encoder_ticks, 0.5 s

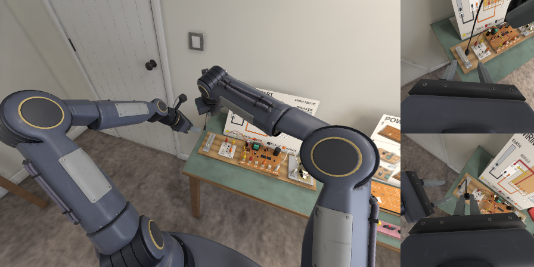R joints -34 54 26 58 -55 67 24, 555 178 314, 49 15 -86, 59 -78 20, 11. L joints 47 23 41 105 1 23 -56, 547 252 218, 58 -40 -71, -57 -82 0, 50. Torso joints 480. Base. Camera 48 31 735, 65 25 -72, 36 -93 0
1656,2662,2346,2710,1428,2815,2324,11,2584,2310,2511,3243,2065,2315,1412,50,480,0,0,2048

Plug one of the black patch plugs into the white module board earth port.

1656,2662,2346,2710,1428,2815,2324,0,2584,2310,2511,3243,2065,2315,1412,50,480,0,0,2048
